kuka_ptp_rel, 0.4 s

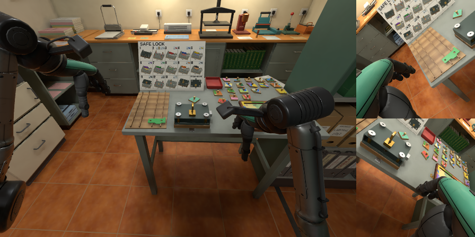R joints 28 8 -17 132 3 -115 20, 446 -134 973, 0 0 -100, 100 0 0, 96, tips 15 -12 123, 21 106 124, 4 106 125, -13 107 122, -28 104 102. L joints 43 37 -1 123 41 -115 22, 472 286 1068, 0 0 -100, -100 0 0, 96, tips 15 12 123, 21 -106 124, 4 -106 125, -13 -107 122, -28 -104 102. Torso joints 245. Base. Head 6 34. Camera 139 11 1306, 75 9 -65, 11 -99 -1

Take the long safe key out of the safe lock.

R: PTP_REL {A1 -0.05, A2 0.01, A3 -0.10, A4 0.31, A5 -0.09, A6 -0.18, A7 0.07}
L: PTP_REL {A1 -0.10, A2 0.05, A3 0.27, A4 0.30, A5 0.16, A6 -0.17, A7 0.04}
SET_base({forward 38.2, left -12.2, turn_left -0.01})
